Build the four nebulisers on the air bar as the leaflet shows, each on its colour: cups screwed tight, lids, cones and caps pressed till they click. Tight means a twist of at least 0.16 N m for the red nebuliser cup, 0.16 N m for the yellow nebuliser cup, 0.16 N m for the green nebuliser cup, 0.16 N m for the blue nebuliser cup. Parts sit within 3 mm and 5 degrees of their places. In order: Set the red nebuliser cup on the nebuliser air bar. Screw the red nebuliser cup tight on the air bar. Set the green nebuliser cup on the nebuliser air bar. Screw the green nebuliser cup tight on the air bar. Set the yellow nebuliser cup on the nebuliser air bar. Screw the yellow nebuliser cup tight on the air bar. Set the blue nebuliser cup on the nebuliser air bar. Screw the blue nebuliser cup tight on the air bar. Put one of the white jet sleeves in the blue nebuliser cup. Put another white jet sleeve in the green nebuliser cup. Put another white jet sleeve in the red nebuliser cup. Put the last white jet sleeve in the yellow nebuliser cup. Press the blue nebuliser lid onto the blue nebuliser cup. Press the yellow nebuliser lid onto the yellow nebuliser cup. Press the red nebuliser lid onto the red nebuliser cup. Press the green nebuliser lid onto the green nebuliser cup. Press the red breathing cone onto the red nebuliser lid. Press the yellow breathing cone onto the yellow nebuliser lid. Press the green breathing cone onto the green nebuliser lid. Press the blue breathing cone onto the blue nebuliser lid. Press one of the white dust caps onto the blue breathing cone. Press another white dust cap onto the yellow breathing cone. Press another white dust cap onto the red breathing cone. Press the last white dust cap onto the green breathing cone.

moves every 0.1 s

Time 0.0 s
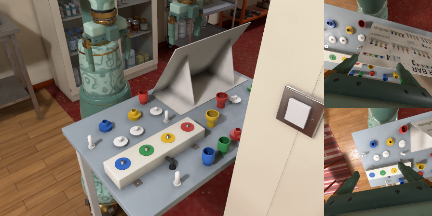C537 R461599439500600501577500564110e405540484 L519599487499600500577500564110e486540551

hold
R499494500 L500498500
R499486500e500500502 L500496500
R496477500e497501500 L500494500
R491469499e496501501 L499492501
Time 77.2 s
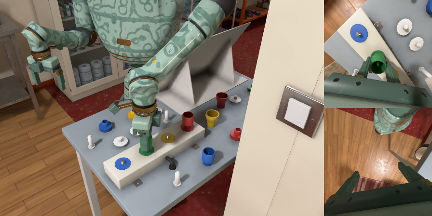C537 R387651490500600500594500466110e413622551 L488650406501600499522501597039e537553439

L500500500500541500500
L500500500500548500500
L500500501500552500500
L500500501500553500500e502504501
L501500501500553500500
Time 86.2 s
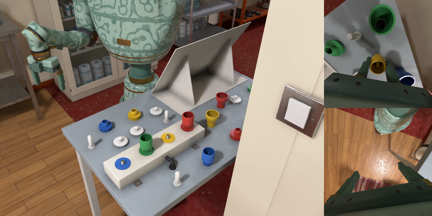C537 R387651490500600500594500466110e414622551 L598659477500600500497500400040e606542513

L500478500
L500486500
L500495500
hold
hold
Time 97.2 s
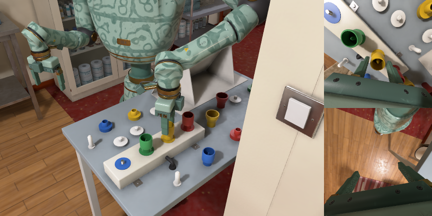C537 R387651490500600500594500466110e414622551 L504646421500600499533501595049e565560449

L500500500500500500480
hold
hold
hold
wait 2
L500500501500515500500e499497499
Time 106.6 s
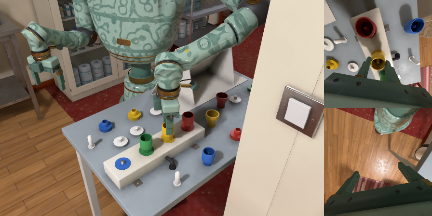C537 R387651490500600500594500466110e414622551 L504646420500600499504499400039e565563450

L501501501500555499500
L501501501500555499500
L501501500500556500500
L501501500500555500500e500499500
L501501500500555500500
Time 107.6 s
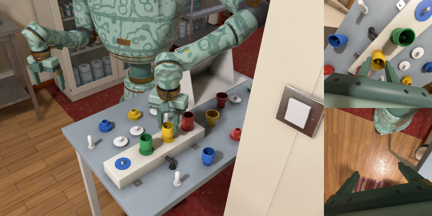C537 R387651490500600500594500466110e414622551 L504647421501600499410501544039e565565451

L501501500500555500500
L501501500500555500500e501499500
L501501500500552500500
L501501500500539500500
L501501500500523500514
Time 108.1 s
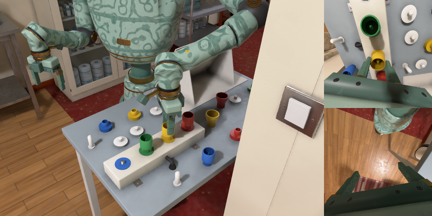C537 R387651490500600500594500466110e414622551 L504647421500600499476501597039e565565451

L501500500500511500510
hold
hold
L500500500500497500500
L500500500500485500500
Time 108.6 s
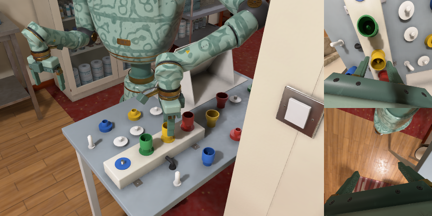C537 R387651490500600500594500466110e414622551 L505647420501600499478501597049e566565451

L499499501500471500500
L500499501500459500500
L500499500500450500500
L500500500500446500500
L500500500500446500500e499496498
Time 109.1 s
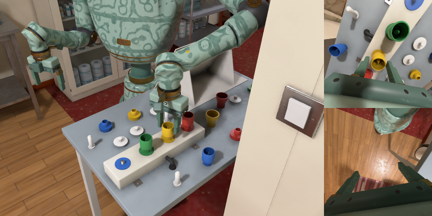C537 R387651490500600500594500466110e414622551 L505647421500600500411501546049e566565451

L500499500500446500500
L500499500500446500500
L500500501500445500500
L500500501500446500500
L500499500500446500500
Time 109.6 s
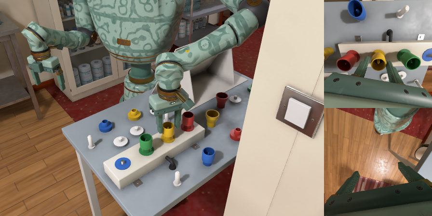C537 R387651490500600500594500466110e414622551 L505647421500600499414500448049e565564451

L500499500500445500500
L500500500500446500500
L500500501500446500500e498496498
L500499501500445500500
L500499500500445500500
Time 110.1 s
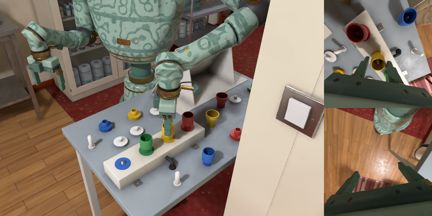C537 R387651490500600500594500466110e414621551 L505647421500600499500499400049e565563450

L500500500501446500500
L500500500501446500500
L500500501500446500500
L500500501500446500500
L500499500500446500500
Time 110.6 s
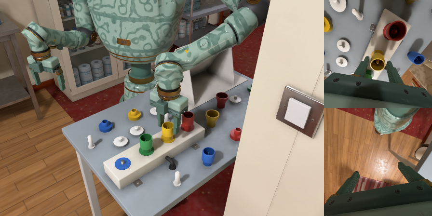C537 R387651490500600500594500466110e414622552 L505647421501600499586499448049e565563450

L500499500500446500500e499495498
L500500500500445500500
L500500501500445500500
L500499501500446500500
L500499500500446500500
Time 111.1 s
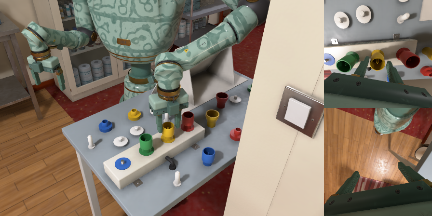C537 R387651490500600500594500466110e414622551 L505647421501600499588500547049e564561449

L500500500500446500500
L500500500500448500500
L500499500499460500500
L500499501499474500500
L500500501500487500500
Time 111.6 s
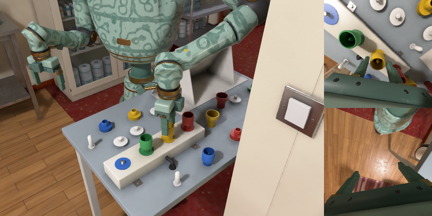C537 R387651490500600500594500466110e414622551 L505647421501600499534501594049e564561449

hold
hold
L500500500500500500480
hold
hold
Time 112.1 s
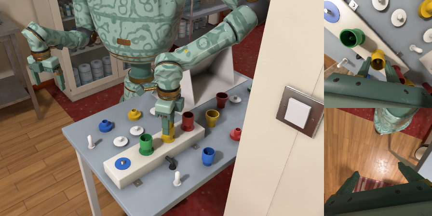C537 R387651490500600500594500466110e414622551 L505647420501600499533500594039e564561449

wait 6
L500500502
hold
hold
L501500502500514500500
L501500501500529500500e501498500
L501501502500540500500
L501501502500548500500
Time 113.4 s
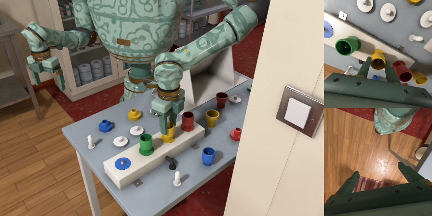C537 R387651490500600500594500466110e414622551 L505647420501600499565500576039e564561449

L501501502500551500500
L501501502500552500500
L501501502500553500500
L501501502500552500500
L502501502500552500500
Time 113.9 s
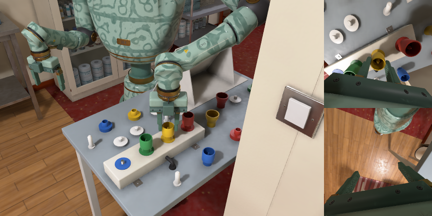C537 R387651490500600500594500466110e414622551 L504647420501600499599499490039e565562450

L502501502500552500500e500499500
L502501502500553500500
L502501502500552499500
L502501502500552499500
L502501502500551499500
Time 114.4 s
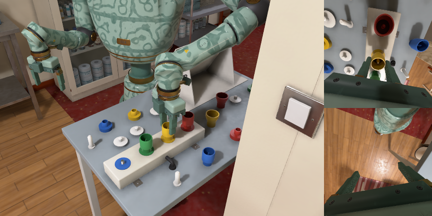C537 R387651490500600500594500466110e413621552 L504647420500600499548499412039e565562450

L503501502500552499500
L503501501500552499500
L503500501500552499500
L503500501500552499500
L501500501500553499500
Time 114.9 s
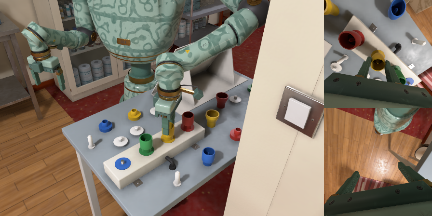C537 R387651490500600500594500466110e413621552 L505647420500600499456499410038e565564451

L501500502500551499500e500499499
L500500502500539500500
L501500503500524500500
L501500502500512500500
hold
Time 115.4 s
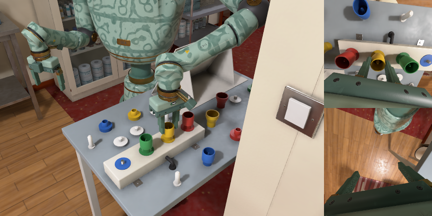C537 R387651490500600500594500466110e414622551 L505647420500600499414500448039e565564451

hold
L501500503500502500520
hold
hold
hold
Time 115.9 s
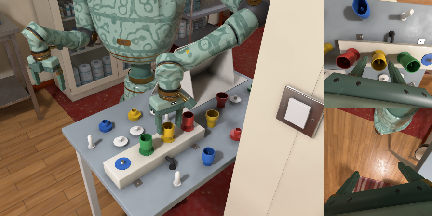C537 R387651490500600500594500466110e414622551 L505647421500600499414500450058e565564451

L500499500500500500500
L500495500500497500500
L500489500500493500500
L499483501500488500500
L500479500500485500500
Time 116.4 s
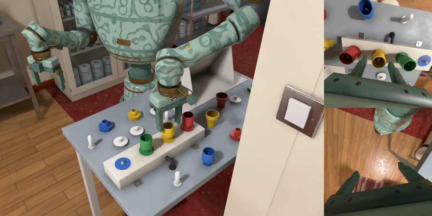C537 R387651490500600500594500466110e414622551 L505643421500600499419500441058e566562451

L506478497501484500500
L513480494501484500500
L518488490500484500500
L523497487500483500500
L525502486500483500500
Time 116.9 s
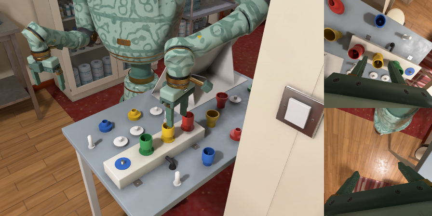C537 R387651490500600500594500466110e414622551 L512635417500600499441499419058e572557453

L525503486500483500500
L525503486500483500500
L525503487500484500500
L525503487500484500500
L525504486500483500500
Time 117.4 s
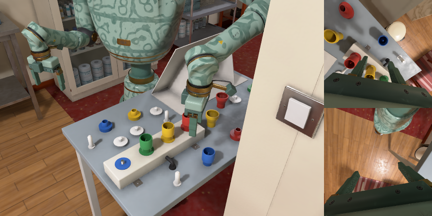C537 R387651490500600500594500466110e414622551 L526637409500600500469500405058e576557456

L524505487500484500500
L522506489500485499500
L515509492499487499500
L508512496499490500500
L503511499
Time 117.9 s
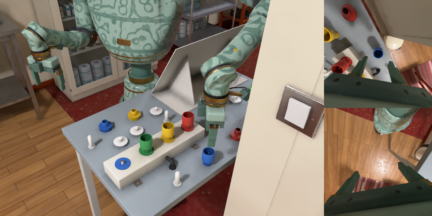C537 R387651490500600500594500466110e414622551 L536642404500600500495500400058e577558457

L501507500
L500504500500500500500
L499502500
L499501500
hold
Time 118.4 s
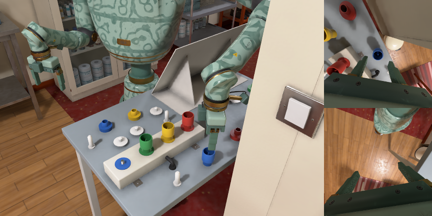C537 R387651490500600500594500466110e414622551 L536644404500600500496500400058e576559457

L500500501
hold
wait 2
L500506500e497499498
L500514500500499500500
L500519500
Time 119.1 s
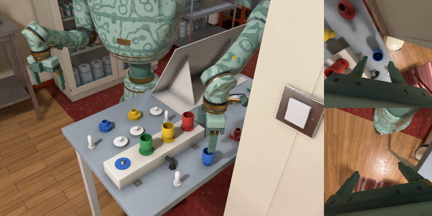C537 R387651490500600500594500466110e413621552 L536647404500600500497500400058e575560456

L501522501
L500523501
L500524501
L500520500
L501513500
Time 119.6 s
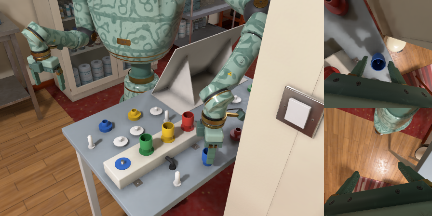C537 R387651490500600500594500466110e413621552 L536660404500600500497500400058e571566455

L500508500
L500504500
hold
hold
L500500500500500500470
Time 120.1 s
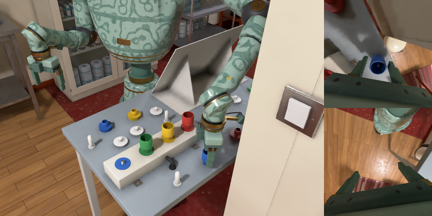C537 R387651490500600500594500466110e413621552 L536662404500600500497500400058e570567455

hold
hold
hold
L500498501
L500494501
L500488500
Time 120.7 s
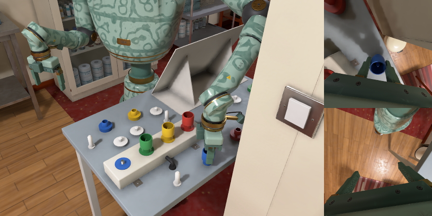C537 R387651490500600500594500466110e413621552 L536661404500600500497500400039e570567455

L500481500
L500478500
L499485501500500500500
hold
L500499500
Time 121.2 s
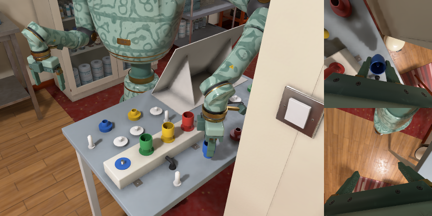C537 R387651490500600500594500466110e413621552 L536654404500600499497499400039e573563456

hold
hold
hold
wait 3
L498490499500496500500
L495481499500492500500
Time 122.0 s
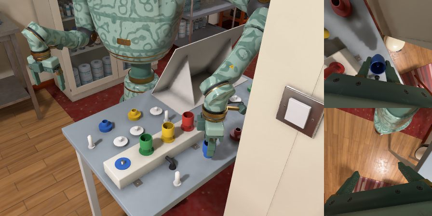C537 R387651490500600500594500466110e413622552 L535652404500600499499499400039e574562456

L486474498500489500500
L476471496500486500500
L463475494501484500500e482490485
L454481493501483500500
L449486492500483500500
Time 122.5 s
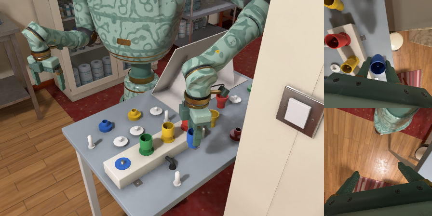C537 R387651490500600500594500466110e414622551 L520639401500600500526499403039e567558450

L448489492500484500500
L449490491500484500500
L449490492500484500500
L448489491499484500500
L449490492499484501500
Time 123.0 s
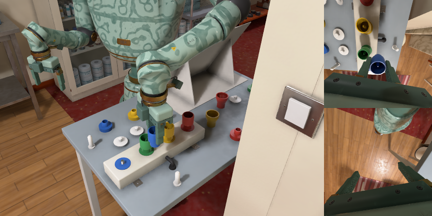C537 R387651490500600500594500466110e414622551 L492633396501600500554499416039e545557441

L450494492500483501500
L454499492500484500500
L466508494499488500500
L478515496499491500500
L490517498499495501500
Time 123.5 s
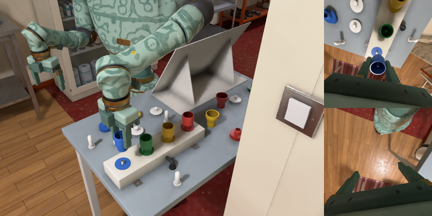C537 R387651490500600500594500466110e414622551 L471635393501600500574499433039e523560440

L497514500e492505501
L501509500
L501505500
L501503500
hold
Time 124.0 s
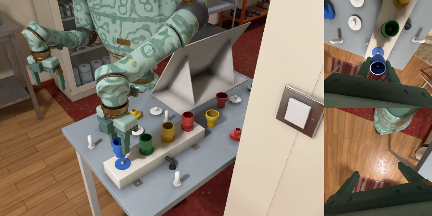C537 R387651490500600500594500466110e414622552 L470640392500600499575500433039e520562440

hold
hold
L501507502500500499500
L501513503
L501516503
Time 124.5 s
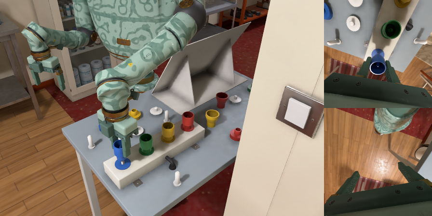C537 R387651490500600500594500466110e414622552 L470644393501600500575499433039e519564441

L500514501
L500512501
L500508500
L500505500
L500503500
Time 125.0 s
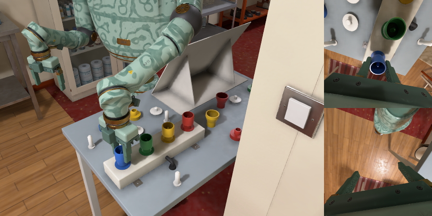C537 R387651490500600500594500466110e414622551 L470649393501600500575499433039e517567442

L500503501
hold
L500504501
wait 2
L500503501
L501502501500502500500
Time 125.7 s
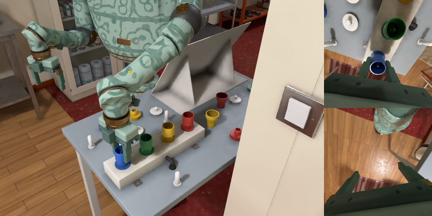C537 R387651490500600500594500466110e413622552 L470649393501600499574499433039e517568442

L501502501500513500500
L501502500500527500500
L501502500500539500500
L501502500500547500500
L501502500500550500500
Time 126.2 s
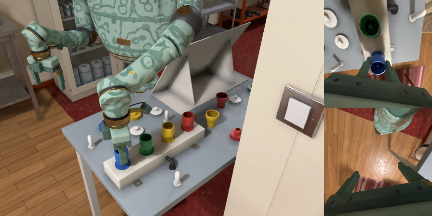C537 R387651490500600500594500466110e414622552 L470649393500600500520499402039e518569443

L501502500500551500500e499501500
L501502500500552500500
L500502499500551499500
L500502499500551499500
L500502499500551500500
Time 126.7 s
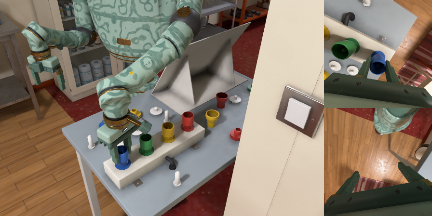C537 R387651490500600500594500466110e413622552 L470649393501600500431500427039e517570443

L500502499500552500500
L500502499500551500500e498501500
L500502499500551500500
L500502499500552500500
L500502500500552500500
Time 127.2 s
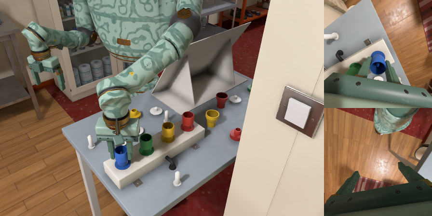C537 R387651490500600500594500466110e414622551 L470649393500600500401500514039e517571444

L500502500500551499500
L500502500500552499500
L500502500500550500500e498500500
L500502500500536500500
L500502500500521499514
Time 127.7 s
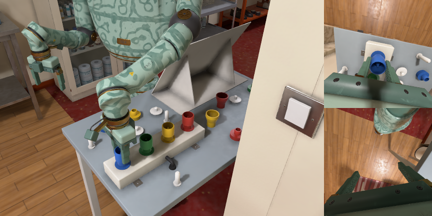C537 R387651490500600500594500466110e414621551 L470649393500600500441500581040e517572444

L500502500500510500511
L499501500500504500500
L500499500
L500499500500498500500
L501499500500485500500
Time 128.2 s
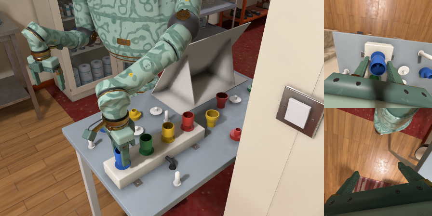C537 R387651490500600500594500466110e414622551 L470650393501600500443500582050e516572444

L501499501500471500500
L501499501499459500500
L500499501499450500500
L500499500500447500500e500496499
L501499500500446500500
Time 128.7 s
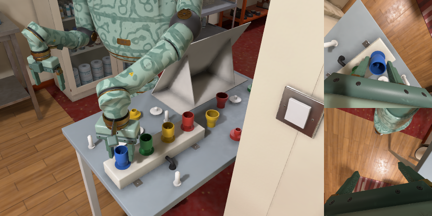C537 R387651490500600500594500466110e414622551 L470649393501600500401501511050e517571444

L501499500500446500500
L500499501500445500500
L500499501500445500500
L500499501500445500500e500495498
L500500501500446500500
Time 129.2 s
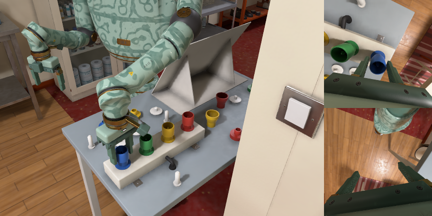C537 R387651490500600500594500466110e414622551 L470649393501600500440500420050e517570443

L500499500500445500500
L500499500500446500500
L500500501500445500500
L500500501500445500500e499495499
L500499500500446500500
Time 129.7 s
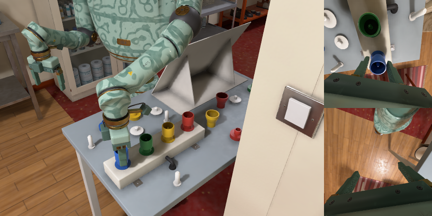C537 R387651490500600500594500466110e414622551 L470649393501600500537499407050e517569443

L500499500500445500500
L500500501500446500500
L501500501500446500500
L501499500500446500500e499495499
L500499500500446500500
